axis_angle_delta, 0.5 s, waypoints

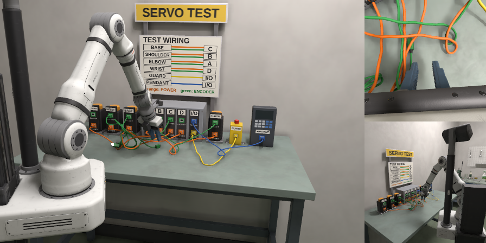R 406 454 82, 30 29 -91, 69 -72 0, 26. Base. Camera 198 -933 557, 23 94 -27, 97 -23 2

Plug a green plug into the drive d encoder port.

position: 0.1 2.7 -5.7; rotation: 0.38 -0.56 0.74 0.6
base: 0.0 0.0 0.0
